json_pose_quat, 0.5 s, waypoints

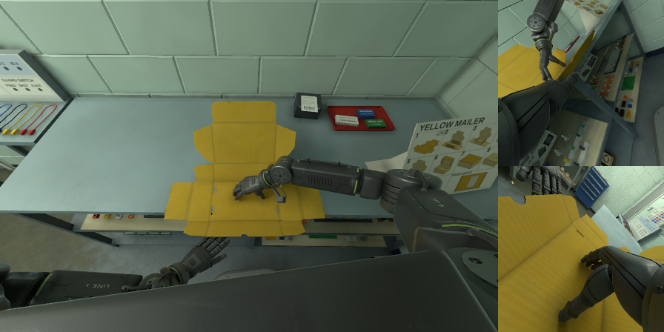R 406 -44 812, 1 4 -100, 11 99 4, 81, tips 12 -13 102, 18 89 104, 3 89 105, -11 90 102, -23 86 87. L 214 107 787, 14 -17 -98, -64 73 -22, 25, tips 46 -88 62, 23 -121 82, 4 -129 86, -15 -121 82, -33 -102 73. Base. Head -7 56. Camera 120 -7 1459, 55 -7 -83, -12 -99 0
{"right": {"position": [0.406, -0.044, 0.812], "rotation": [0.004, 0.056, 0.998, 0.019], "gripper": 0.081, "thumb": [0.012, -0.013, 0.102], "index": [0.018, 0.089, 0.104], "middle": [0.003, 0.089, 0.105], "ring": [-0.011, 0.090, 0.102], "little": [-0.023, 0.086, 0.087]}, "left": {"position": [0.214, 0.107, 0.787], "rotation": [0.036, -0.349, 0.931, -0.104], "gripper": 0.025, "thumb": [0.046, -0.088, 0.062], "index": [0.023, -0.121, 0.082], "middle": [0.004, -0.129, 0.086], "ring": [-0.015, -0.121, 0.082], "little": [-0.033, -0.102, 0.073]}, "base": [0.000, 0.000, 0.000], "head": [-0.120, 0.984]}

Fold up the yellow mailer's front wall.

{"right": {"position": [0.405, -0.045, 0.804], "rotation": [0.000, 0.055, 0.998, 0.008], "thumb": [0.013, -0.008, 0.104], "middle": [0.003, 0.090, 0.105], "little": [-0.024, 0.088, 0.086]}, "left": {"position": [0.253, 0.070, 0.837], "rotation": [0.003, -0.471, 0.882, -0.007], "gripper": 0.024, "thumb": [0.047, -0.088, 0.062], "index": [0.022, -0.121, 0.082], "ring": [-0.015, -0.121, 0.083], "little": [-0.034, -0.104, 0.070]}}
